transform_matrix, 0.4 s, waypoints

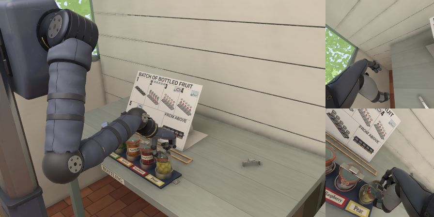R 340 -248 101, 5 -3 -100, 100 -2 5, 13, tips 17 28 107, 17 67 108, 6 44 74, -10 40 65, -21 39 59. L 368 470 320, 0 0 -100, -91 -42 0, 69, tips 16 -5 125, 23 -88 125, 7 -89 126, -10 -40 66, -21 -39 60. Base. Camera -304 -963 700, 62 68 -40, 72 -69 -6
right matrix: 0.022 0.998 0.053 0.340 0.999 -0.021 -0.031 -0.248 -0.030 0.054 -0.998 0.101; gripper: 0.013; thumb: 0.017 0.028 0.107; index: 0.017 0.067 0.108; middle: 0.006 0.044 0.074; ring: -0.010 0.040 0.065; little: -0.021 0.039 0.059
left matrix: 0.421 -0.907 0.002 0.368 -0.907 -0.421 -0.002 0.470 0.003 -0.001 -1.000 0.320; gripper: 0.069; thumb: 0.016 -0.005 0.125; index: 0.023 -0.088 0.125; middle: 0.007 -0.089 0.126; ring: -0.010 -0.040 0.066; little: -0.021 -0.039 0.060
base: 0.000 0.000 0.000

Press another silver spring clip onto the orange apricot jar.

right matrix: 0.081 0.995 0.051 0.362 0.996 -0.079 -0.034 -0.265 -0.030 0.054 -0.998 0.131; gripper: 0.022; thumb: 0.016 0.022 0.107; index: 0.016 0.073 0.108; ring: -0.010 0.041 0.066
left matrix: 0.422 -0.907 0.002 0.368 -0.907 -0.422 -0.002 0.470 0.003 -0.001 -1.000 0.320; ring: -0.010 -0.041 0.066; little: -0.021 -0.039 0.059
